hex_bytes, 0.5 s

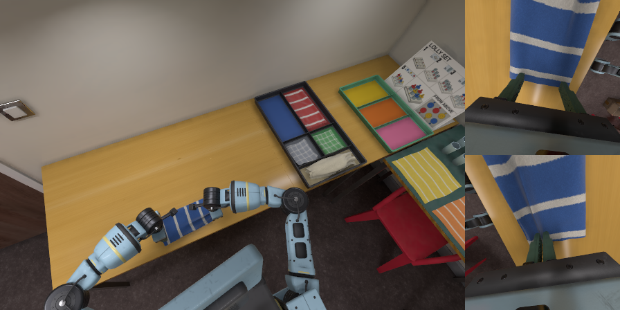R -42 1108 282, 0 100 0, -41 0 91, 5. L -263 1091 191, 0 100 1, 41 1 -91, 70. Base. Camera 1943, 4 89 46, 100 -4 0

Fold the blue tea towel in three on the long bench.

800800800800800800FAA8047FC82D7F48008015C7800800800
